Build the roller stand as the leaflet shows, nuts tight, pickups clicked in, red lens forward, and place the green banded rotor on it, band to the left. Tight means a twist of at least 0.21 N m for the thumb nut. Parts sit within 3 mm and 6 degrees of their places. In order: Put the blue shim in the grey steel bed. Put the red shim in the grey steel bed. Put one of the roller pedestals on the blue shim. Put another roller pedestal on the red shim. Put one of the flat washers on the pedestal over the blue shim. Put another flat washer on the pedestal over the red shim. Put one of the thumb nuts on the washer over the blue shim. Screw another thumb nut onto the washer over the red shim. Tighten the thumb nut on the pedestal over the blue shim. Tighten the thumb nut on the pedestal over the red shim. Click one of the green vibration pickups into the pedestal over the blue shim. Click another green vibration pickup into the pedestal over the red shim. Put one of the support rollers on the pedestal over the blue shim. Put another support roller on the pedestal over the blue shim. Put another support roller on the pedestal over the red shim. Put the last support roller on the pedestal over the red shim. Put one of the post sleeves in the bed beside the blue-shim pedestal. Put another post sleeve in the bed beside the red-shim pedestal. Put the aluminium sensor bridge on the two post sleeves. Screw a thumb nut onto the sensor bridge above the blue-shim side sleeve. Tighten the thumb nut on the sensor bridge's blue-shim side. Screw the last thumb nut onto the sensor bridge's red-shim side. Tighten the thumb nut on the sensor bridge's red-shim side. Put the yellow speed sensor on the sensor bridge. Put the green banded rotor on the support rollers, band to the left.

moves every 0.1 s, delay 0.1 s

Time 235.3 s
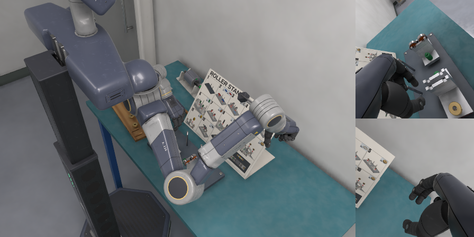C546 R572691412500600500580500560037t515521624i524573625m506573625r490541566l478539560e499689368 L488749486503600497437504578011t515472624i515435625m507457574r490459566l479461560e409730539

L479505551e465502494
L479505550e470498500
L478505550
L478505551500502501500
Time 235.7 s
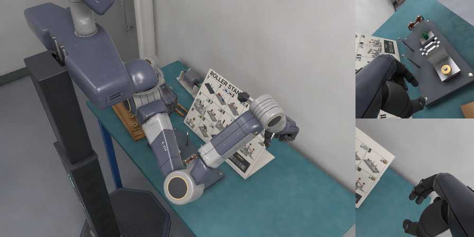C546 R572691412500600500580500560037t515521624i524573625m506573625r490541566l478539560e499689368 L480750508503600497438504578011t515472624i515435625m507457574r490459566l479461560e394730538

L479505551
L479505551
L479505550
L479505550
